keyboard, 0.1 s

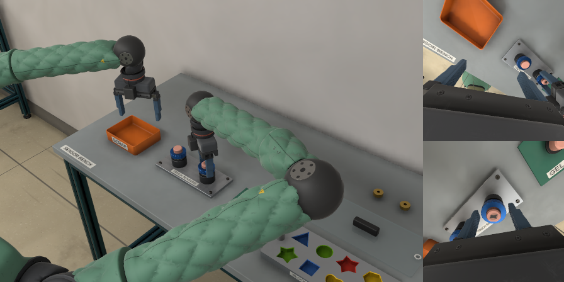R -74 980 1174, 0 100 0, 29 0 -96, 62. L -268 866 1299, 0 100 0, 95 0 -32, 110. Camera 1042, -4 60 80, 100 6 0

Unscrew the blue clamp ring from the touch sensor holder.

R> e12
